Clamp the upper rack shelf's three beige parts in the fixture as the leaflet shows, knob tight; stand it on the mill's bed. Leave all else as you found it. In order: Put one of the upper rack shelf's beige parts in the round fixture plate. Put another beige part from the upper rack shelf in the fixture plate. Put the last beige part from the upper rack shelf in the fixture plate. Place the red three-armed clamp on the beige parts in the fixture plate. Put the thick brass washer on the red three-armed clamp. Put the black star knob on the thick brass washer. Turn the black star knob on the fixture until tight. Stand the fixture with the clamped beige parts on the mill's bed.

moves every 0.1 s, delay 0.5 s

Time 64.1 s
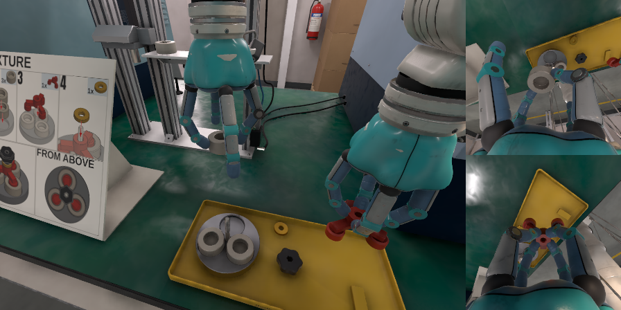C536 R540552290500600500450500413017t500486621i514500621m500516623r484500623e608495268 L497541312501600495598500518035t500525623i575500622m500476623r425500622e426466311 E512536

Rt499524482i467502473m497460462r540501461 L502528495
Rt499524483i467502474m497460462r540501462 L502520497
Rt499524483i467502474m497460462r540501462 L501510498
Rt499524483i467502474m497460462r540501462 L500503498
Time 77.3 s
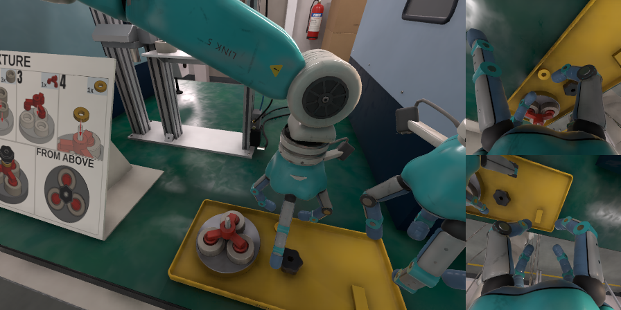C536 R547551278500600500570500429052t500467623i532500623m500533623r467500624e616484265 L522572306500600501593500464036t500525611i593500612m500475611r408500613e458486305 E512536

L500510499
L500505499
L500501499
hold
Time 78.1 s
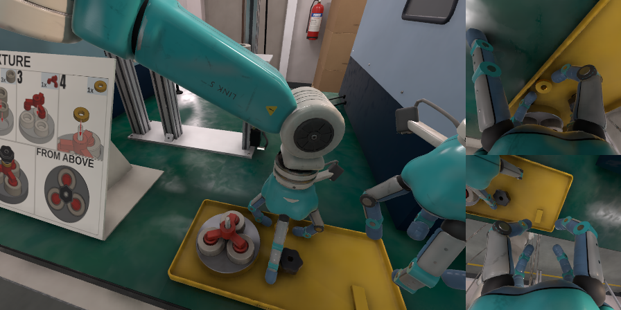C536 R547551278500600500570500429052t500467623i532500623m500533623r467500624e616484265 L522583305500600500593500464036t500525611i593500611m500475611r408500612e459493302 E512536

Lt500497500m500505500
Lt500497500m500505500
Lt500497500
Lt500497500m500504500
Lt500500499m500501499
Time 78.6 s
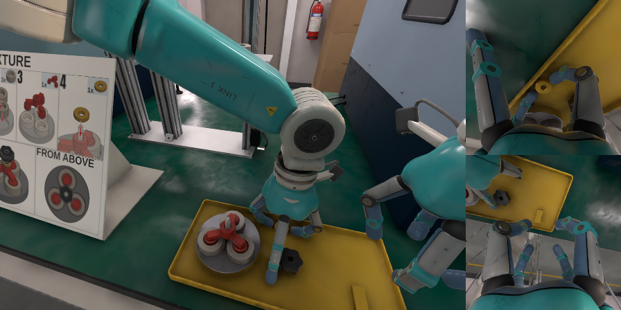C536 R547551278500600500570500429052t500467623i532500623m500533623r467500624e616484265 L522583305500600500593500464029t500521611i593500611m500478611r408500612e459493303 E512536

Lt500499498i501500499m500504497r498500498
L499498500t500498498i498500501m500505497r501500500
L500494499i497500502r502500501
L500489500i498500502m500504499r502500502
L500486500t500497499i499500501
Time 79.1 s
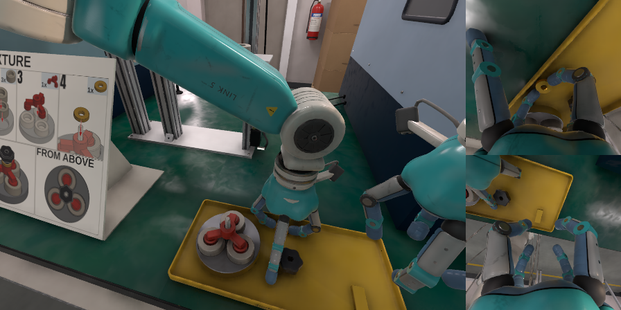C536 R547551278500600500570500428052t500467623i532500623m500533623r467500624e616484265 L522583305500600500593500464021t500518610i593500611m500483610r408500612e459493302 E512536

L500480499t500496499i499500500m500505498r501500500
L500473499i498500501r502500501
L499468499t500496498i497500502m500506497r503500502
L498466499i494500503r506500503
L494468498r506500503
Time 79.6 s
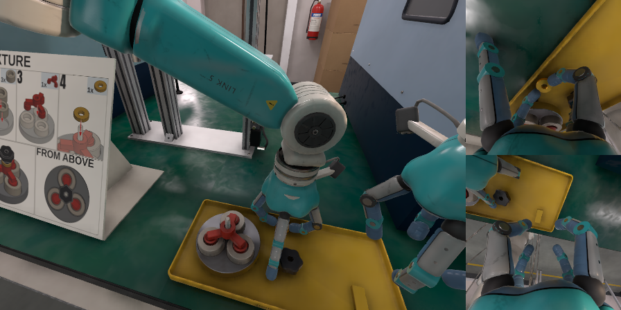C536 R547551278500600500570500429052t500467623i532500623m500533623r467500624e616484265 L522580305500600500593500464020t500518610i588500615m500484610r412500615e458491303 E512536

L485474495
L477482492i495500503m500507496r506500503
L471491491i495500503
L469497490
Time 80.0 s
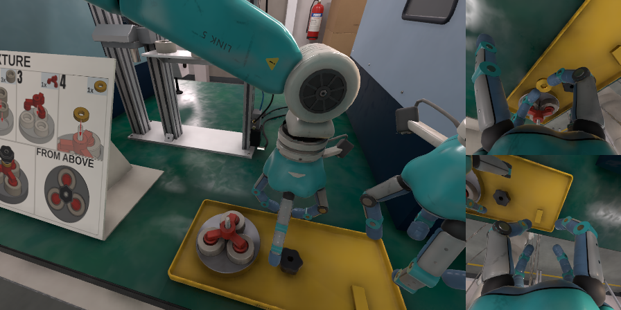C536 R547551278500600500570500429052t500467623i532500623m500533623r467500624e616484265 L521567305500600500593500464020t500517611i585500617m500484611r415500617e456482306 E512536

L468499490
L471500491
L477501492501500500500
L485500494
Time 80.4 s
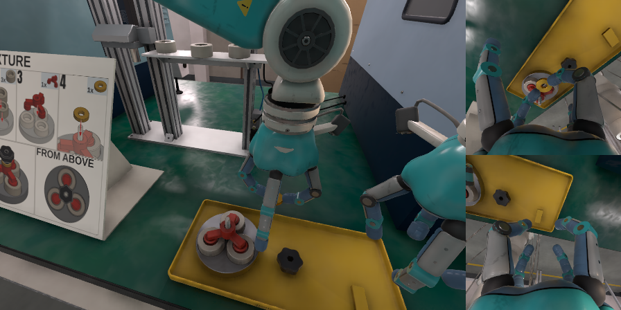C536 R547551278500600500570500429052t500467623i532500623m500533623r467500624e616484265 L514560303500600500593500464020t500517611i579500620m500484611r421500620e450477309 E512536

L493499497500500501500
L498499499
hold
hold
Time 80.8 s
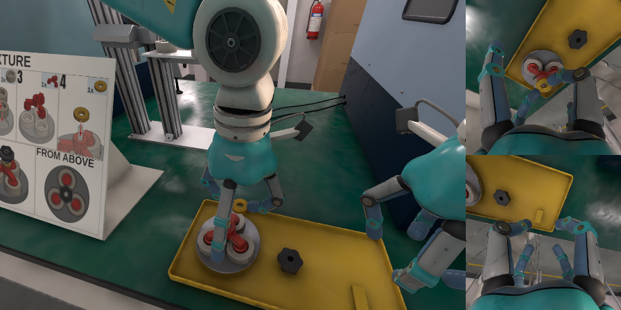C536 R547551278500600500570500428052t500467623i532500623m500533623r467500624e616484265 L500560298501600500593499465020t500517611i576500622m500484611r424500622e437474311 E512536

hold
L500503500502500500500
L499508500503500500500
L499509499
L500507500
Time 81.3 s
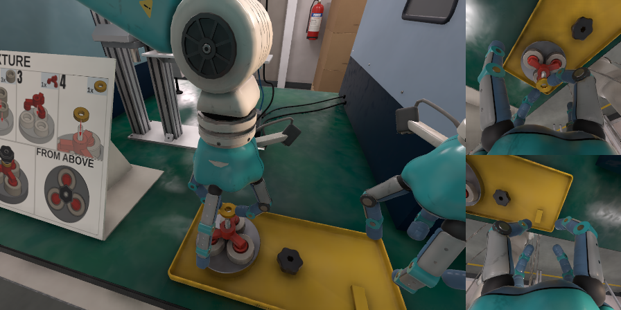C536 R547551278500600500570500428052t500467623i532500623m500533623r467500624e616484265 L498561298500600500593500465020t500517611i576500622m500484611r424500622e435474311 E512536

L500507500e504503499
L500507499
L500508499
L499510499
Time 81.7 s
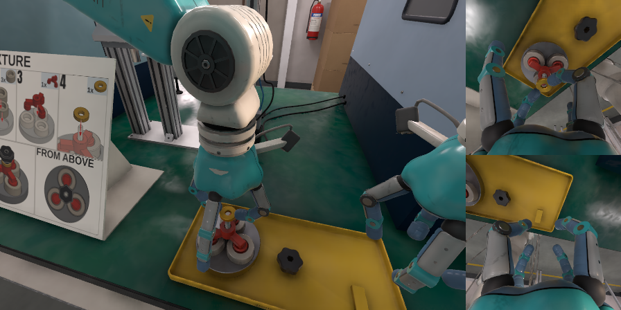C536 R547551278500600500570500429052t500467623i532500623m500533623r467500624e616484265 L498564298500600503593501464020t500517611i576500622m500484611r424500622e436476311 E512536

hold
L500500499
hold
hold
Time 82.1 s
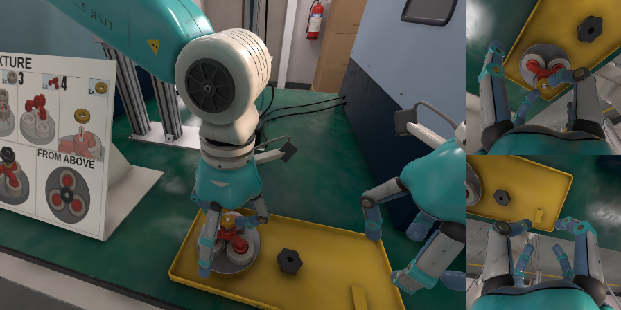C536 R547552278500600500570500429052t500467623i532500623m500533623r467500624e616485265 L498568298500600503593501464020t500517611i576500622m500484611r424500622e437477311 E512536

L500498500t500497498m500505497
L500495500t500499499m500502499
L500486499t500501500m500499500
R498498500 L499477499t500502500m500498500
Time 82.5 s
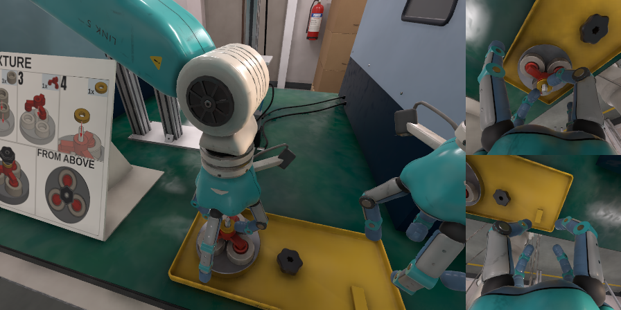C536 R547552278500600500570500429052t500467623i532500623m500533623r467500624e616485265 L498570298500600503593501464020t500517611i576500622m500484611r424500622e437480311 E512536

R490498504 L496473500500501500500t500504500m500496500
R481499508 L493474500500503500500t500508500i508500495m500491500r492500496
R471499513 L490479501500508500500i514500492r487500492
R464500516 L488485502500513500500i514500491r487500492
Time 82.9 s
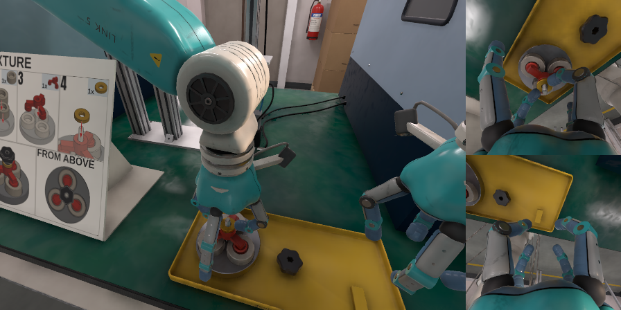C536 R547552278500600500570500429052t500467623i532500623m500533623r467500624e616485265 L498568298500600503593501464020t500517611i576500622m500484611r424500622e437478311 E512536

R464507515 L485489502499515500500i511500492r489500492
R468515513 L482490502499516500500i507500494r492500494
R476522510 L481491502499517500500i508500494r494500496
R484526506 L481493503499517500500r496500497
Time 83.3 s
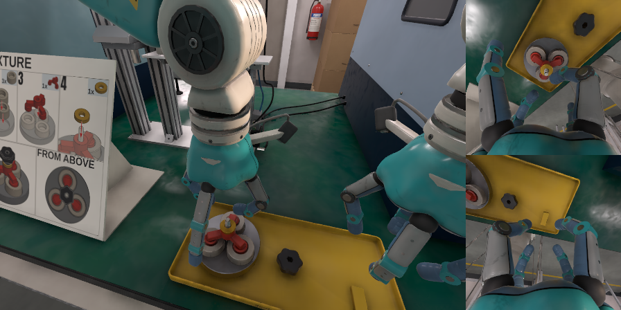C536 R541552281500600500570500428052t500467623i532500623m500533623r467500624e612486268 L496558298500600503592501461031t500523611i579500620m500479611r420500620e434472312 E512536

R491523503 L481494503500517500500i503500497r498500498e483488498
R496516501 L481494502500517501500i502500498r499500499e484489498
R498508500e498507499 L482495502499515501500e485493497
R499503499 L484497502499513500500
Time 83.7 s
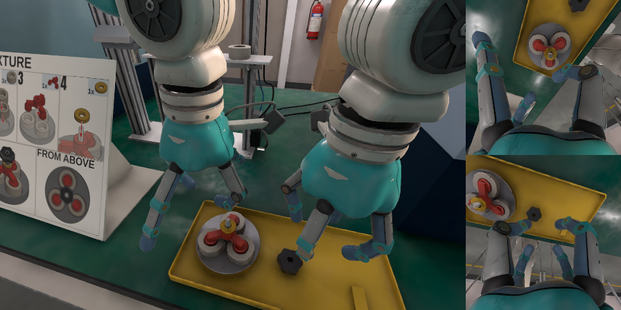C536 R525559288500600500570500428052t500467623i532500623m500533623r467500624e595492276 L488554299501600501579500438038t500526611i592500612m500475611r406500610e425466311 E512536

L488497501500510500500
L492496501500507500500
L495498500
L498499500500501500500
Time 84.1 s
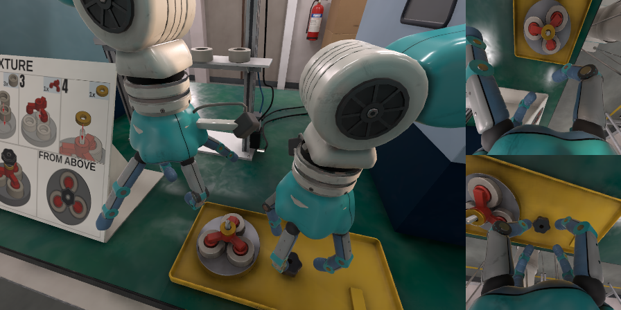C536 R523568289500600500570500428052t500467623i532500623m500533623r467500624e591497276 L480553301500600501561500421038t500526611i596500609m500475611r404500609e418463310 E512536

L500499499
hold
hold
hold
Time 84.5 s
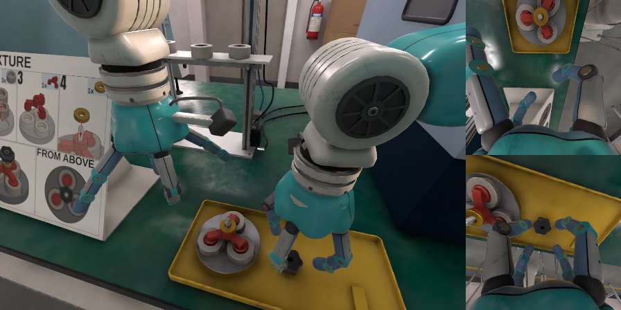C536 R522567289500600500570500428052t500467623i532500623m500533623r467500624e591497276 L476551302500600500552500414038t500526611i596500608m500475611r404500608e414461310 E512536

Lt500501502i499500501m500498502r501500501
Lt500511509i494500505m500488509r506500505
Lt500526514i485500511m500471514r515500511
Lt500536511i480500513m500462511r520500513
Lt500533503i482500510m500466503r518500510
Lt500523498m500478498
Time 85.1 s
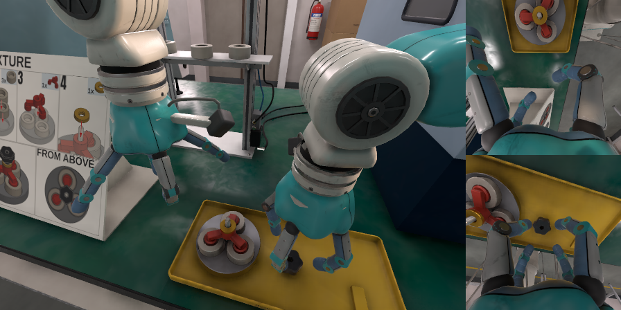C536 R523567289500600500570500428052t500467623i532500623m500533623r467500624e591497276 L476552301500600500551500414039t500526611i596500608m500474611r404500609e414461309 E512536

Lt500511498
hold
hold
R499506498 Lt500490500i491500500m500509500r509500500
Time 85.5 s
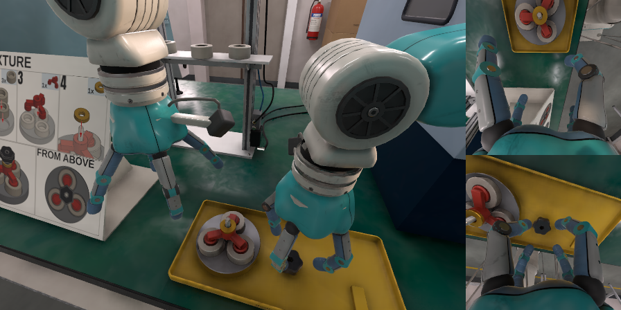C536 R523567289500600500570500428052t500467623i532500623m500533623r467500624e592497276 L476552301500600500551500414100t500556625i581500619m500443626r419500619e414461309 E512536

R498514498500501500500 Lt500488500i487500500m500512500r513500500
R498516498 Lt500489500i488500500m500511500r512500500
R499515498 Lt500492500i489500500m500511500r511500500
R500513499 Lt500494500i488500500m500511500r512500500
R500509499 Lt500495500i488500500m500511500r512500500
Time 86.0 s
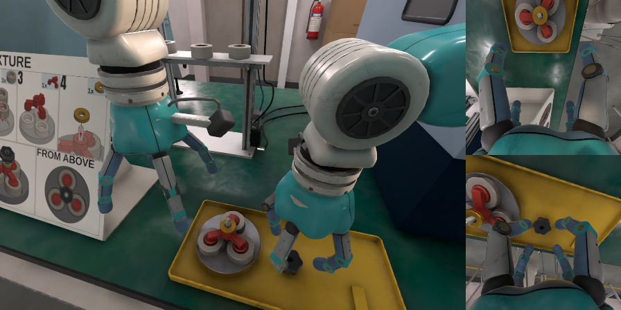C536 R523567289500600500570500428052t500467623i532500623m500533623r467500624e592497276 L476552301500600500551500414126t500573623i573500623m500428623r427500623e414461309 E512536

R500504499 Lt500495500i488500500m500511500r511500500
Lt500494500i488500500m500511500r512500500
Lt500492500i488500500m500511500r512500500
Lt500492500i488500500m500512500r512500500
